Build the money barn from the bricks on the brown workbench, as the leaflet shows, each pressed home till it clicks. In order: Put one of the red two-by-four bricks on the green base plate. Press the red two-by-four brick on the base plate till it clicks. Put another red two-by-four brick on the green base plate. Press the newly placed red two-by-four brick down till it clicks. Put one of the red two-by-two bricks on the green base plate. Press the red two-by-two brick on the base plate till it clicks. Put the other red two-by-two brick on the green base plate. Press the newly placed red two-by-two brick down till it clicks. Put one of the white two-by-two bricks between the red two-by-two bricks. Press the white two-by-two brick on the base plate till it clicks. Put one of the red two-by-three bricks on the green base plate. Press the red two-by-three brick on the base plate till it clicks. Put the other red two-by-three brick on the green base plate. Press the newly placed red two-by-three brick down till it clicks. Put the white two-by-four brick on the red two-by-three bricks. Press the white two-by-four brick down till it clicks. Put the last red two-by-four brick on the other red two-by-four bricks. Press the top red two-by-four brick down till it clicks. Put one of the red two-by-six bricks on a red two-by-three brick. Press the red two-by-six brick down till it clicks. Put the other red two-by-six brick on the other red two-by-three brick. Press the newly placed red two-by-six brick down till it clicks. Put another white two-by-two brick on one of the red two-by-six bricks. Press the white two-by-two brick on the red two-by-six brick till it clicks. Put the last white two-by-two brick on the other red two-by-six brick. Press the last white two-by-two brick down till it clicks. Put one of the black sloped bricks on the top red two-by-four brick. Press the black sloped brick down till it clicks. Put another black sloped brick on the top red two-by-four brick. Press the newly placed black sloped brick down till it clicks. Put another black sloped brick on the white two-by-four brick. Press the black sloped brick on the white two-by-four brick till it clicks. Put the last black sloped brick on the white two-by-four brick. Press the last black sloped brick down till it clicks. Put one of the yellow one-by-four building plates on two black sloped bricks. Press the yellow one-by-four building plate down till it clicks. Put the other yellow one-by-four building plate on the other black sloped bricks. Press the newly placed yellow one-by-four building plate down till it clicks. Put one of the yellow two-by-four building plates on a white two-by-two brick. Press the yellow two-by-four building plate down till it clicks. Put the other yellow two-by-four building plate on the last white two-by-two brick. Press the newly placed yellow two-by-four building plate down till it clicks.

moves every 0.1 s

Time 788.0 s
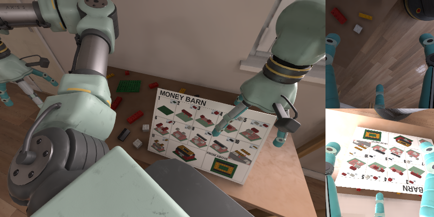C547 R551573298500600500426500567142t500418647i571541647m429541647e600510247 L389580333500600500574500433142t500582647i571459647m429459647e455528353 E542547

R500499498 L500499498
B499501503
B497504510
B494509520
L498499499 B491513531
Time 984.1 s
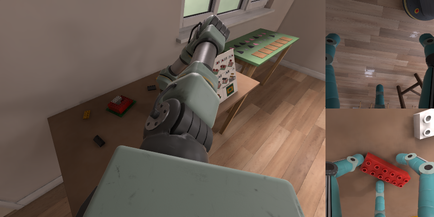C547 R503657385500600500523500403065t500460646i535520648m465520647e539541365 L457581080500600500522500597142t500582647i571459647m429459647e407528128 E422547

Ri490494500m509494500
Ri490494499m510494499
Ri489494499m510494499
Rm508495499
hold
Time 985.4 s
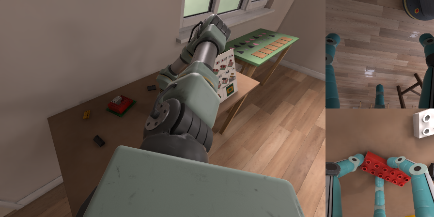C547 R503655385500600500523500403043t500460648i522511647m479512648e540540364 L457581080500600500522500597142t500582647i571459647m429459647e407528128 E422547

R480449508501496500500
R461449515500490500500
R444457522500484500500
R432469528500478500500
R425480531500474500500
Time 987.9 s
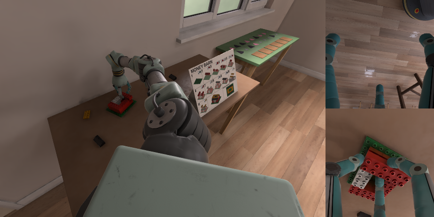C547 R434648414497600499586502450043t500460648i522511647m479512648e487575367 L457581080500600500522500598142t500582647i571459647m429459647e407528127 E422547

R499506498
R500503498
R501502499
R501502499
R501501498
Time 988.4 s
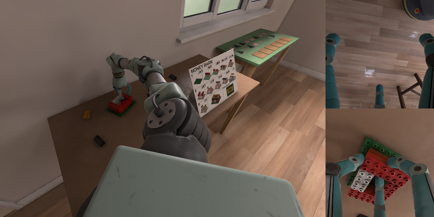C547 R434650414497600499586503450043t500460648i522511647m479512648e486576367 L457581080500600500522500597142t500582647i571459647m429459647e407528127 E422547

hold
R501499498
R502499500
hold
R501499501
hold
R501499499
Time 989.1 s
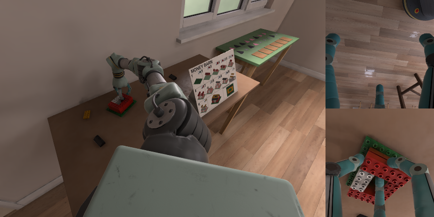C547 R434650414497600499586503450043t500460648i522511647m479512648e486576367 L457581080500600500522500597142t500582647i571459647m429459647e407528128 E422547

hold
hold
hold
Rt500489499i506503500m492505500
Rt500481499i509505500
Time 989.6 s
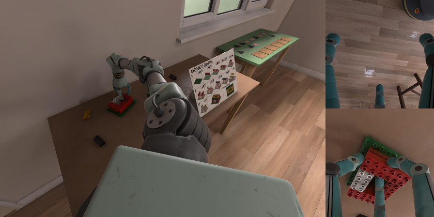C547 R434650414497600499586502450049t500456648i524512647m477513648e486576367 L457581080500600500522500597142t500582647i571459647m429459647e407528127 E422547

Rt500480499m493504499
Rt500490499i506504500m494504500
Rt500503500i500501500m498501500
Rt500508500i498500500m500500499
Rt500508500
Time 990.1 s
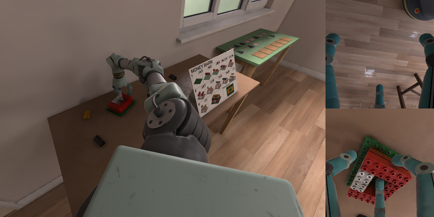C547 R434650414497600499586502450063t500447647i529516647m472516647e487576367 L457581080500600500522500597142t500582647i571459647m429459647e407528127 E422547

Rt500505499
hold
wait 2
R501493499
R501488499
R503483499501500498500
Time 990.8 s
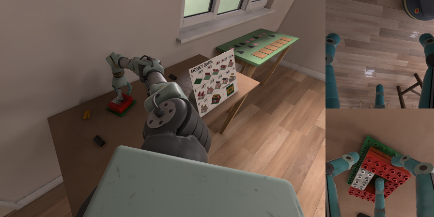C547 R434648414497600499586502450060t500451646i528516647m472516646e487576367 L457581080500600500522500597142t500582647i571459647m429459647e407528127 E422547

R505483498501500497500
R508486497501500497500
R511490496
R510494496
hold
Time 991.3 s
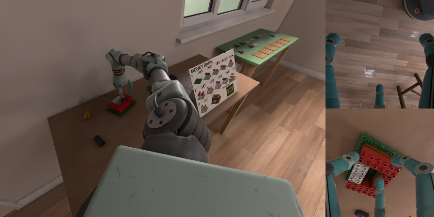C547 R437644413500600500586500450060t500451646i528516647m472516646e491573369 L457581080500600500522500597142t500582647i571459647m429459647e407528127 E422547

hold
hold
hold
Rt500516501i493497502m506496502
Rt500508504
Rt500508504i494497502m506496502
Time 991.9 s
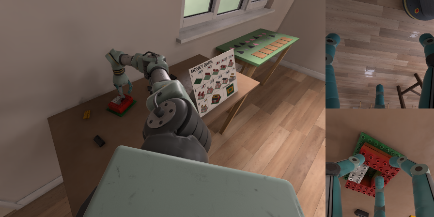C547 R438644413500600500586500450047t500460649i523514649m476513648e492572369 L457581080500600500522500597142t500582647i571459647m429459647e407528127 E422547

Rt500510502i492495500m507496501
Rt500514500i491495499m508496500
Rt500516499i490494498m509495499
Rt500516498i490494498m510494498
Rt500516497i490494497m510494497
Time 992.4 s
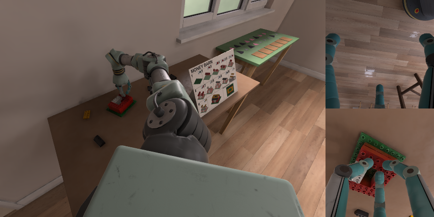C547 R438644413500600500586500450015t500480649i511507647m488507648e492572369 L457581080500600500522500597142t500582647i571459647m429459647e407528127 E422547

Rt500516496m508495497
hold
hold
hold
R494500503
R489502506
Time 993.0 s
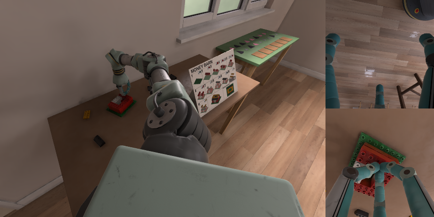C547 R437644413500600500586500450000t500492646i507504646m492504646e491573369 L457581080500600500522500597142t500582647i571459647m429459647e407528127 E422547

R488505505
R493507502
R499512500
R502516500
R502520499t500503499
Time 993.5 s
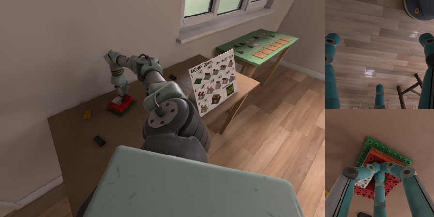C547 R434646415499600501586501450000t500492646i506504646m493504646e485575367 L457581080500600500522500597142t500582647i571459647m429459647e407528128 E422547

R502523498t500504499i498498499m503499499
R503523498t500505499m504498499
R503520499t500505500i498496500m502498500
R504507499i498495500m501499500
R504493499t500505501
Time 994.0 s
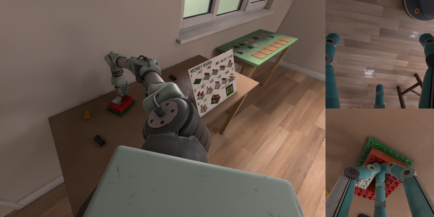C547 R433647417498600502586503450000t500494646i505505646m493505646e483575368 L457582081500600500522500598142t500582647i571459647m429459647e406529130 E422547

R504488498t500504501
R506487498t500504499i499497498
R516489491t500501498i499498498
R527494485
R526502484t500500498
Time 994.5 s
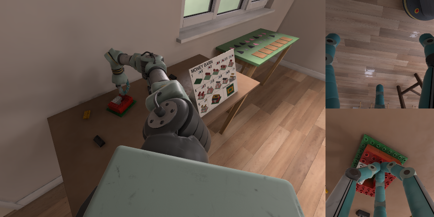C547 R438643413500600501586500450000t500493647i507505647m492505647e492572369 L457581080500600500522500597142t500582647i571459647m429459647e407528127 E422547

R516509490i498498499
R505516496
R500520500
R500520499
R501523498t500502499i499497499
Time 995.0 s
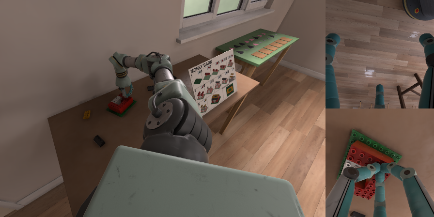C547 R441647412499600501586501449000t500494645i506505646m493505646e496573370 L457581080500600500522500597142t500582647i571459647m429459647e407529129 E422547

R501522498i499495499m502498499
R501520499i498493499m503497499
R501511499i498491499m504496498
R501503499t500502501i498489499m503498499
R500501499t500502502i498488499m502498499
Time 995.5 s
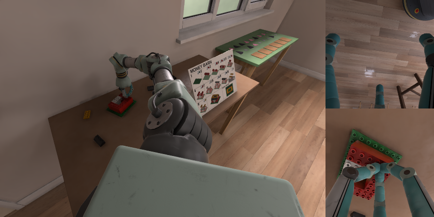C547 R441647412499600501586501449000t500493646i505504645m493504646e495573371 L457581081500600500522500597142t500582647i571459647m429459647e406529130 E422547

R500501499
Rt500500499i500500499m502499499
hold
hold
hold
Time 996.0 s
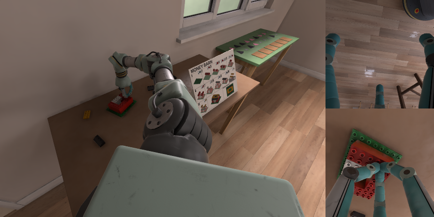C547 R441646411500600501586501450000t500493646i507504646m492504647e496572370 L457581080500600500522500597142t500582647i571459647m429459647e407528128 E422547

R506489497t500491501i508504501m493504500
R513477493500501500500t500482501i515508501m486508500
R532469486500505500500t500479501i520511501m480511501
R552469477500508500500t500483500m484509500
R569475470500512500500
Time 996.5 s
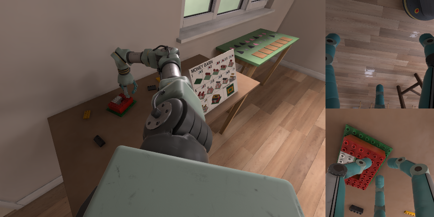C547 R449639407500600501584501446039t500472647i524513647m476514647e509565371 L457581080500600500522500597142t500582647i571459647m429459647e408528127 E422547

R576480465499514500500
R578486463499516500500m499501500
R579491463499517500500e556437481
R579494463499518500500e551445477
R580497464499518500500e549453473
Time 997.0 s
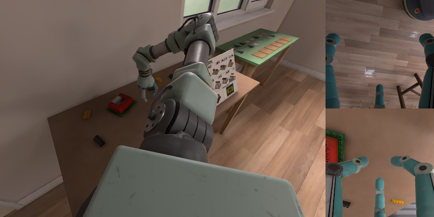C547 R480634393500600501571501429048t500468647i527516647m472516646e534538366 L457581080500600500522500598142t500582647i571459647m429459647e407528128 E422547

R580499464499517500500e546459471
R580501464499517500500
R579503464499517500500
R579505464499517500500
R578509465499517500500e538482467
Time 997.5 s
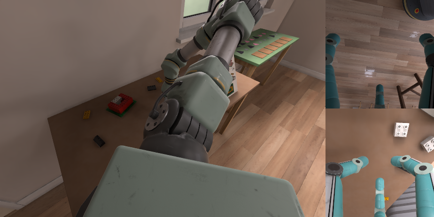C547 R512635378500600501551501414048t500468647i527516647m472516646e552523353 L457581080500600500522500597142t500582647i571459647m429459647e406529128 E422547

R577512465499517500500e537489467
R571517467500516500500e534497471
R564520471500515500500
R548524478500512500500
R533524486500509500500
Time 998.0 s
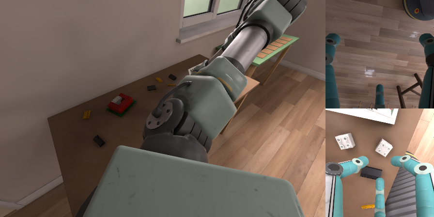C547 R540642365500600501531501405048t500468647i527516647m472516646e565521341 L456581080500600500522500597142t500582647i571459647m429459647e406528128 E422547

R517518492
hold
hold
R501500500
hold
hold
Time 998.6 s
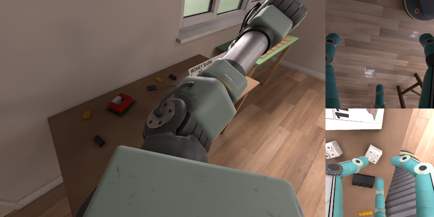C547 R544647363500600501527501404048t500468647i527516647m472516646e567525341 L456581080500600500522500597142t500582647i571459647m429459647e406528128 E422547

Rt500482500i492496500m507496501
hold
Rt500483500i492496501m507496501
Ri492495499m509495499
hold
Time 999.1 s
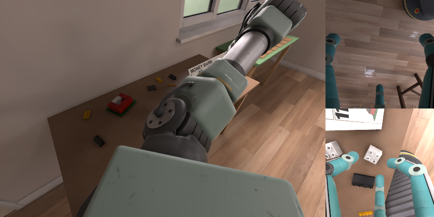C547 R544647363500600501527501404048t500449647i519511647m480512648e567525341 L456581080500600500522500597142t500582647i571459647m429459647e406528128 E422547

Rm505497499
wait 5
R501500500
hold
hold
hold
R501504501
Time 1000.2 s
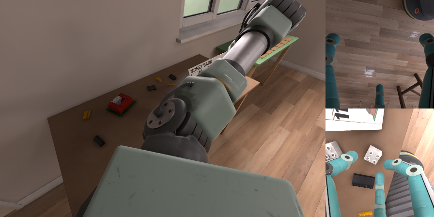C547 R545647363500600501527501404042t500448647i515509646m485509646e567525341 L456581080500600500522500597142t500582647i571459647m429459647e406528128 E422547

R501510501
R501518501
R501523500
R501524500
R501520500
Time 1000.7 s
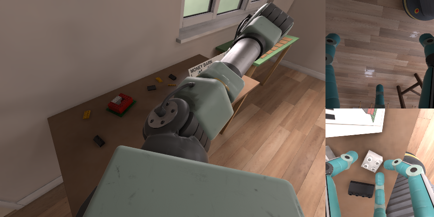C547 R545655363500600500527500404042t500448647i515508646m485509646e566531344 L456581080500600500522500597142t500582647i571459647m429459647e406528128 E422547

R500512500500499500500
hold
hold
hold
Rt500511500i495497500m505497500
Rt500516500
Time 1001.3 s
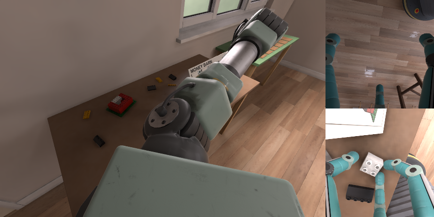C547 R545657363500600500528500404036t500453647i513507646m487508647e566534346 L456581080500600500522500597142t500582647i571459647m429459647e406528128 E422547

hold
Ri498499500
Rt500505499
Rt500507499i498498500m502498500
Rt500509498i497497500m502497499
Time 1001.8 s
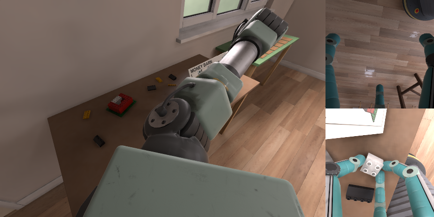C547 R545657363500600500528500404026t500463647i511507647m489507647e566534346 L456581080500600500522500597142t500582647i571459647m429459647e406528128 E422547

Rt500510498i497496499m503496499
R501500499t500511497i496495498m503494498
Rt500511497i497494497m503493497
hold
hold
hold
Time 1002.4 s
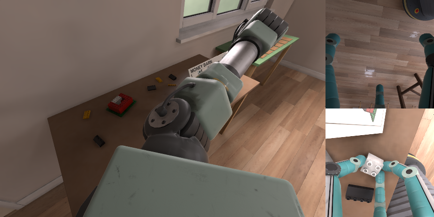C547 R545657363500600500527500404025t500464647i510507647m490507647e566534346 L456581080500600500522500597142t500582647i571459647m429459647e406528128 E422547

R501485500
R498470501
R485453504500499500500
R468447507500497500500
R447453511500492500500e482472503
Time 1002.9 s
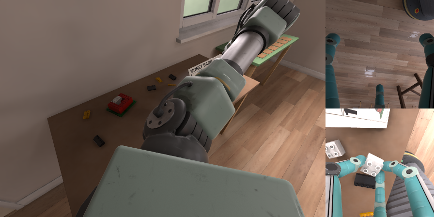C547 R540645365500600501528501404025t500464647i510507647m490507647e564524343 L456581080500600500522500597142t500582647i571459647m429459647e406528128 E422547

R432463514499488500500e475486514
R422475517499485500500
R419482518499484500500
R418487518500484500500
R418490518500484501500
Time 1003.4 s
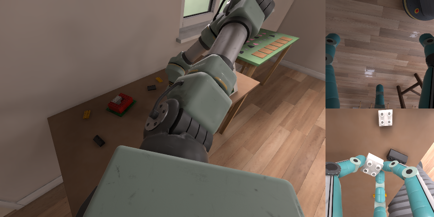C547 R510634371501600500547499412025t500464647i510507647m490507647e552521352 L456580080500600500522500597142t500582647i571459647m429459647e406528128 E422547

R417492518500484501500
R417494518500483501500e458538532
R417496518500483501500
R417499518501483501500
R418501518501484501500
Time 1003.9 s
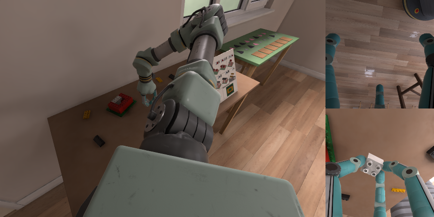C547 R476632380500600500567499425024t500464647i510507647m490507647e534536365 L457581080500600500522500597142t500582647i571459647m429459647e407528128 E422547

R418504518501484500500
R418507518500484500500
R420510517500484500500
R426515515500485500500
R436518513501486500500e434548494
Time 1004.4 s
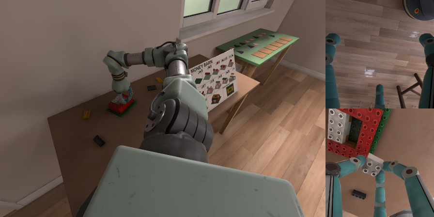C547 R442635387500600499582499443024t500464647i510507647m490507647e510566371 L457581080500600500522500597142t500582647i571459647m429459647e407528128 E422547

R454521509501490500500
R472521506502493501500
R488515503
R497508501
R500502500
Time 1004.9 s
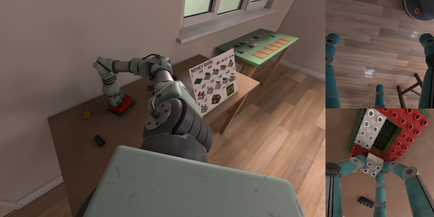C547 R429643390500600500587500451024t500464647i510507647m490507647e496575369 L457581080500600500522500597142t500582647i571459647m429459647e407528127 E422547

hold
R501499500500500500500
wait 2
R501498499
hold
R501499498
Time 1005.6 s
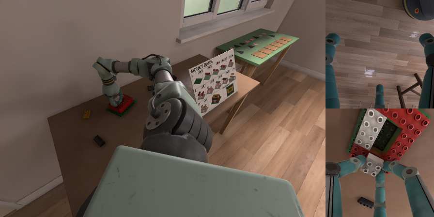C547 R429644390500600500587500451024t500464647i510507647m490507647e496575369 L457581080500600500522500597142t500582647i571459647m429459647e407528128 E422547

hold
R501501499
R500502499
R500503499
R501503499
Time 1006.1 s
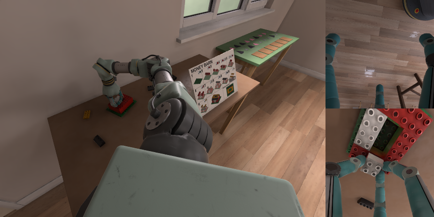C547 R429645390500600500587500451024t500464647i510507647m490507647e496575369 L457581080500600500522500597142t500582647i571459647m429459647e407528128 E422547

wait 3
R501499500
R500499500
hold
hold
R501499499
hold
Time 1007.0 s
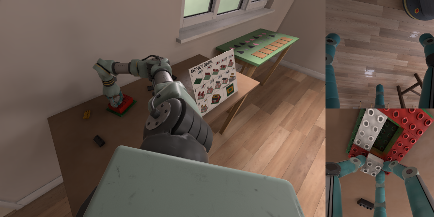C547 R429645390500600500587500451024t500464647i510507647m490507647e496575369 L457581080500600500522500597142t500582647i571459647m429459647e407528128 E422547

hold
hold
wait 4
Rt500483499i506504499m494504499
Rt500481499
R501498499t500480499i506504499m494504499
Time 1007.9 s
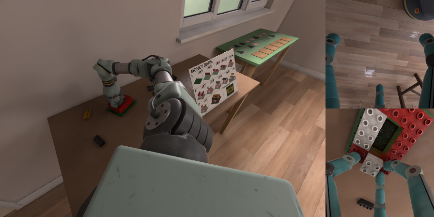C547 R429645390500600500587500451040t500449646i514509646m486509646e496575369 L457581080500600500522500597142t500582647i571459647m429459647e407528128 E422547

Rt500493500i508504500m492504500
Rt500504501i509504501m492504501
Rt500508501i507503501
hold
Rt500504500
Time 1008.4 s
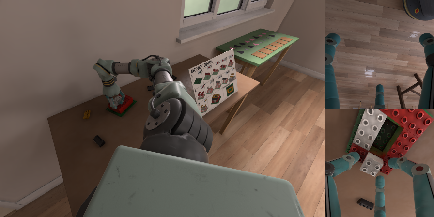C547 R429645390500600500587500451051t500452647i522514646m478514647e496575369 L457581080500600500522500597142t500582647i571459647m429459647e407528128 E422547

Rm499500500
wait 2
R501494500
R501488500
R499483501
R497483502
R493486503
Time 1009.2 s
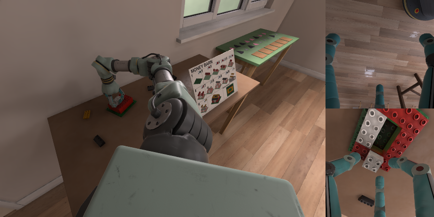C547 R429641390500600500587500451051t500453647i523514646m477513647e496574369 L457581080500600500522500597142t500582647i571459647m429459647e407528128 E422547

R491490505
R492494503
R496497502
hold
hold
